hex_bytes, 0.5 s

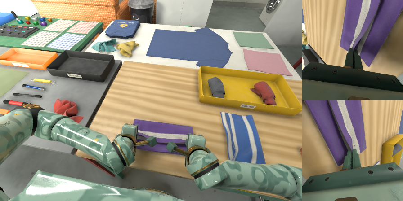R 152 517 187, 8 79 61, 11 -62 78, 3. L -69 518 225, 8 79 61, -9 62 -78, 2. Base. Head 10 52. Camera 1406, 0 79 62, 100 0 0

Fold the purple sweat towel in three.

7F77FE7F7800800800DBE80280B7FF800800800CBE800800800800800
